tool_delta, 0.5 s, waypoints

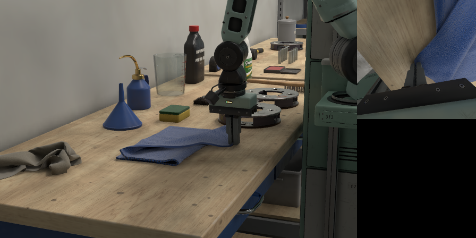R 136 417 1464, 4 100 7, -88 0 47, 4. Camera 432, 0 24 97, 100 2 0

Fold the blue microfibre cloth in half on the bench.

R498530444505505515501
